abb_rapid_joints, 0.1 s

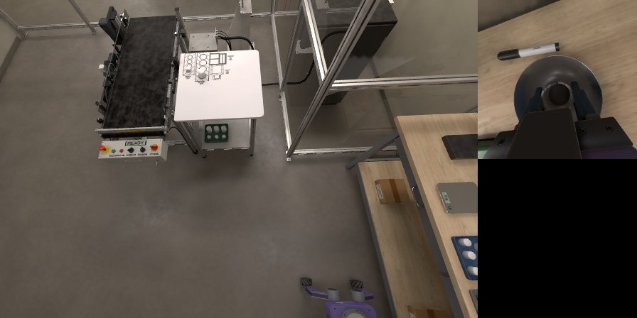R joints 23 26 -8 10 7 10 -7, 814 -150 89, 50 -5 -87, -9 -100 0, 50. Torso joints 189. Base. Camera -740 551 1223, -5 35 -93, 100 3 -4
MoveAbsJ [22.6,26.2,-7.8,10.3,7.4,10.0,-6.6], vmax, fine, tool0;
g_MoveTo 50.5;
Set_torso [189.0];
Set_base [0.0,0.0,0.0];

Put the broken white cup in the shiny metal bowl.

MoveAbsJ [22.5,26.2,-7.8,10.2,7.3,10.1,-6.5], vmax, fine, tool0;
g_MoveTo 67.5;
Set_base [0.2,0.0,0.0];
